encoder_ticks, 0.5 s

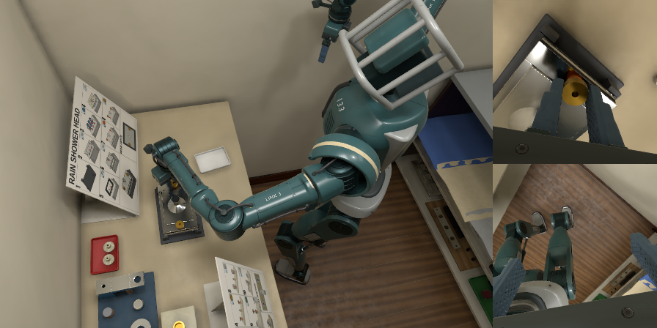R joints 13 143 12 138 145 -70 37, 249 -251 347, 0 0 -100, 0 -100 0, 110. L joints 71 52 -80 80 80 -82 7, 521 336 85, 1 -1 -100, -36 -93 0, 25. Torso joints 463. Base. Camera 90 779 1195, 19 -48 -85, -89 -46 6
2197,3670,2184,3621,3702,1255,2468,110,2858,2637,1133,2960,2954,1114,2128,25,463,0,0,2048

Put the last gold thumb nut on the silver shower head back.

2197,3670,2185,3619,3704,1253,2467,110,2878,2636,1102,2959,2965,1126,1418,17,461,0,0,2048
